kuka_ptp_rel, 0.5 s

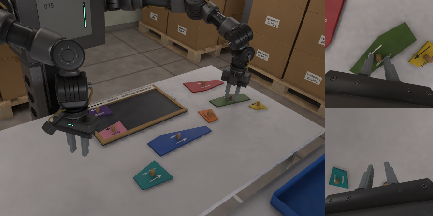R joints 112 23 -125 85 -65 22 -147, 596 -242 99, 0 0 -100, -88 -47 0, 28. L joints 98 33 -129 48 -67 28 35, 637 476 24, 0 -1 -100, 96 28 0, 28. Torso joints 705. Base. Camera 1181 -538 691, -56 60 -57, 69 72 8

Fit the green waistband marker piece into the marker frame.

R: PTP_REL {A1 -0.10, A2 0.02, A3 -0.01, A4 0.02, A5 0.07, A6 -0.10, A7 0.02}
L: PTP_REL {A1 -0.47, A2 0.29, A3 1.46, A4 -0.01, A5 -0.68, A6 -1.09, A7 -0.44}
L: GRIP(0.0)
SET_torso({t1 1.0})
